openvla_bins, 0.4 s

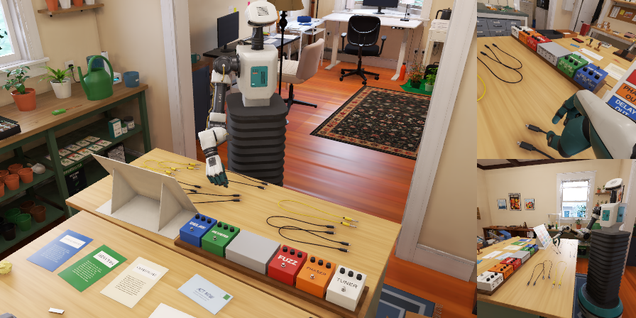R -55 112 1811, 40 81 43, -4 48 -87, 6, tips 16 30 123, 16 59 123, 6 44 73, -10 40 65, -21 39 59. Base. Camera 1051, 0 -88 -48

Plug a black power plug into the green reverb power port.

153 153 133 128 122 121 22 128 127 129 128 130 129 129 128 128 128 128 128 128 128 128 128 128 128
